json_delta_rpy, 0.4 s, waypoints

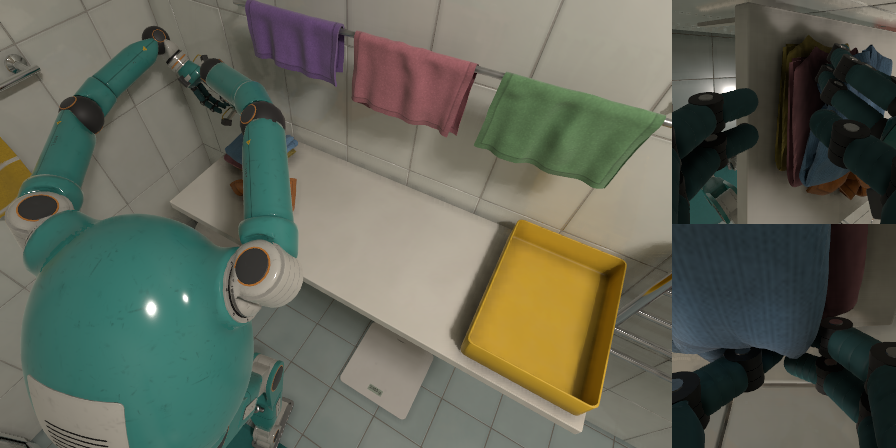R 659 33 923, 33 -27 -91, 42 90 -12, 0, tips 0 -8 143, 12 9 145, -12 7 145. L 669 160 974, -2 -65 -76, -23 -74 63, 30, tips 0 24 146, 12 -23 147, -12 -23 146. Base. Camera -203 -448 1667, 58 17 -79, 26 -97 -2

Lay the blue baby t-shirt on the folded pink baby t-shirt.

{"right": {"position": {"x": -1.0, "y": -1.4, "z": 8.8}, "rotation": {"roll": 3.3, "pitch": -1.5, "yaw": 0.0}, "thumb": {"thumb_x": 0.0, "thumb_y": 4.3, "thumb_z": -1.9}, "index": {"index_x": 0.0, "index_y": -4.0, "index_z": -1.0}, "middle": {"middle_x": 0.0, "middle_y": -4.2, "middle_z": -1.1}}, "left": {"position": {"x": 0.1, "y": 0.3, "z": -0.2}, "thumb": {"thumb_x": 0.0, "thumb_y": -0.1, "thumb_z": 0.5}, "index": {"index_x": 0.0, "index_y": 0.0, "index_z": 0.2}, "middle": {"middle_x": 0.0, "middle_y": 0.1, "middle_z": 0.2}}, "base": {"forward": -0.1, "left": 0.0, "turn_left": 0.0}}
